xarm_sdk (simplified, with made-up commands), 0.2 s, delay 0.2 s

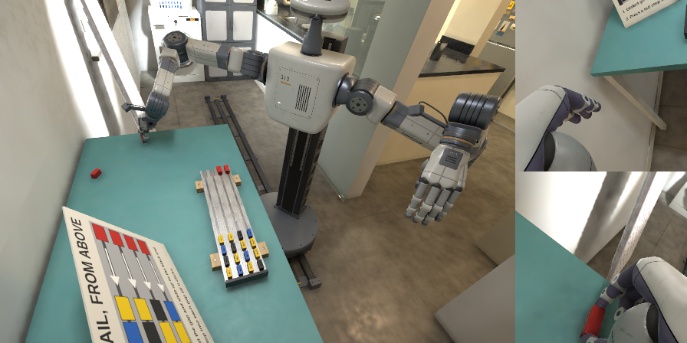R 439 -527 25, 23 -11 -97, -43 -90 0, 16, tips 15 24 124, 16 67 125, 6 43 70, -10 40 62, -21 40 56. L 406 464 240, 0 0 -100, -100 0 0, 96, tips 15 12 123, 21 -106 124, 4 -106 125, -13 -107 122, -28 -104 102. Base. Camera 973 347 663, -66 -37 -66, -54 84 7
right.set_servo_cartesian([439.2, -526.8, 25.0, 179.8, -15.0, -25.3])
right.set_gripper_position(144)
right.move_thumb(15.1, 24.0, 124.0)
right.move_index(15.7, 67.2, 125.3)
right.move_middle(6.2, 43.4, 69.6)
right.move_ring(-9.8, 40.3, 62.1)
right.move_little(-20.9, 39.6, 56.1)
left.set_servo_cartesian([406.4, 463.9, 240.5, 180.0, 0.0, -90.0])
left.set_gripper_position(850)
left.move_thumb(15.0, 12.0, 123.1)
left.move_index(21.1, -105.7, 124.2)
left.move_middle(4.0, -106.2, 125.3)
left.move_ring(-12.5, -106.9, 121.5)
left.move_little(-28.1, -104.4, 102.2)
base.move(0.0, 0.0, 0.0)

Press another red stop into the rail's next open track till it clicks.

right.set_servo_cartesian([440.7, -527.2, 76.1, 179.9, -15.0, -25.3])
right.set_gripper_position(11)
right.move_thumb(16.2, 44.8, 119.1)
right.move_index(18.1, 48.0, 118.9)
right.move_middle(6.2, 43.4, 64.6)
right.move_ring(-9.7, 41.2, 57.3)
right.move_little(-21.2, 40.6, 52.9)
left.set_servo_cartesian([406.3, 463.9, 240.6, 180.0, 0.1, -90.0])
base.move(0.1, 0.1, 0.0)
